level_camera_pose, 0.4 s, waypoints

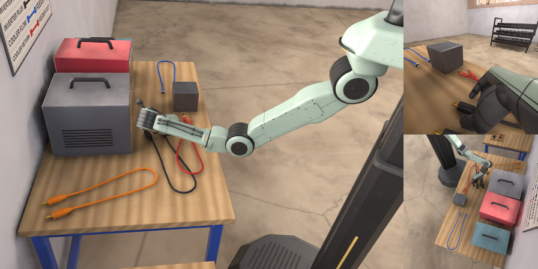R -92 895 1171, -25 84 49, 89 -1 46, 26, tips 20 25 148, 20 88 150, 8 52 90, -14 48 80. Base. Camera 1725, 5 61 79, 100 -8 0
R477724543475584549589499546026t500500500i500500500m500500500r500500500 B500500500

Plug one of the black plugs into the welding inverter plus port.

R477727542475584549589499546028t500499500i500501500m500500501
